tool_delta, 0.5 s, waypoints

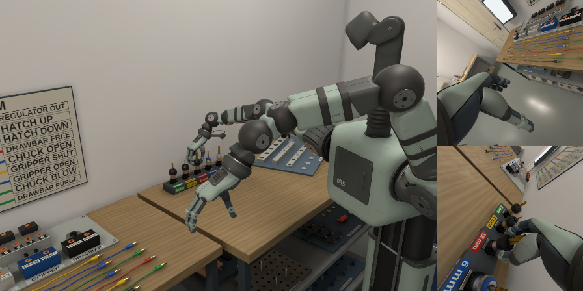R -113 632 1502, 0 100 -1, -84 -1 -54, 29, tips 13 18 104, 20 60 105, 5 60 105, -9 34 55. L -25 424 689, 0 100 0, 93 0 37, 81, tips 13 10 103, 18 -89 104, 3 -89 105, -11 -90 102. Base. Camera 1579, -1 35 94, 100 3 0

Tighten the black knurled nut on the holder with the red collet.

R502501498500500579481t503520494i499488498m499489498r500500495 L500501500 B500500500
